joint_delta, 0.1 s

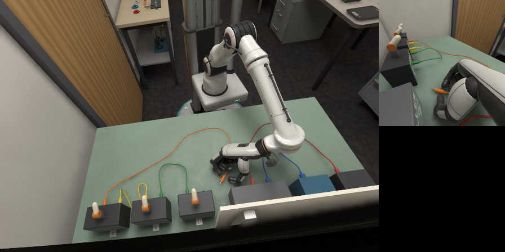R joints -2 33 84 -78 100 139, 674 -189 3, 37 -44 -82, -77 -64 -1, 12, tips 24 42 155, 25 90 157, 9 62 106, -14 57 94, -30 55 85. Torso joints 287. Base. Camera 885 -325 748, -56 8 -82, 27 96 -9

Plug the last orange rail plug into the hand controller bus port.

R500500500500499501499t500499500i500500500m500500499r500499500l501500500
